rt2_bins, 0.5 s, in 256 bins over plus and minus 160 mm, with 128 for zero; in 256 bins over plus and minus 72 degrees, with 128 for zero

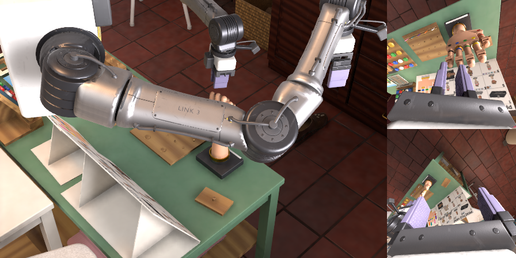R 590 -122 560, 0 0 -100, 0 -100 0, 94. L 397 171 311, -10 0 -100, 8 -100 -1, 20. Camera 157 -1083 1350, 9 71 -69, 99 -14 -2

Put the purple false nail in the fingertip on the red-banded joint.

0 128 128 128 128 128 128 0 112 164 104 129 118 192 201
